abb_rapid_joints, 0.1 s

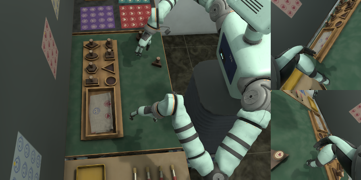R joints 32 78 -31 129 83 -62 32, 429 -234 93, 1 0 -100, 75 66 0, 46, tips 13 10 105, 18 68 106, 4 69 105. L joints 45 52 -28 129 79 -110 81, 473 173 137, 0 0 -100, -97 26 0, 81, tips 13 10 103, 18 -89 104, 3 -90 106. Torso joints 207. Base. Camera 581 623 1095, -7 -53 -85, -100 9 3
T_ROB_R: MoveAbsJ [32.0,78.1,-30.9,129.1,83.0,-61.7,31.9], vmax, fine, tool0;
T_ROB_R: g_MoveTo 45.7;
T_ROB_R: Set_thumb [12.7,10.0,104.8];
T_ROB_R: Set_index [18.0,68.1,105.6];
T_ROB_R: Set_middle [3.8,68.5,105.1];
T_ROB_L: MoveAbsJ [44.6,52.1,-27.7,128.7,79.0,-109.7,80.6], vmax, fine, tool0;
T_ROB_L: g_MoveTo 80.6;
T_ROB_L: Set_thumb [12.6,10.3,103.1];
T_ROB_L: Set_index [17.7,-89.3,104.1];
T_ROB_L: Set_middle [2.9,-89.9,105.6];
Set_torso [207.2];
Set_base [0.0,0.0,0.0];

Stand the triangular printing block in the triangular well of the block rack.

T_ROB_R: MoveAbsJ [29.7,80.9,-30.5,132.3,87.7,-58.8,22.8], vmax, fine, tool0;
T_ROB_R: Set_thumb [13.0,9.2,104.7];
T_ROB_R: Set_index [18.0,68.3,105.6];
T_ROB_R: Set_middle [3.8,68.4,105.1];
T_ROB_L: Set_thumb [12.6,10.7,103.8];
T_ROB_L: Set_index [17.6,-89.4,104.1];
T_ROB_L: Set_middle [3.0,-90.1,105.5];
Set_base [0.2,0.1,0.0];
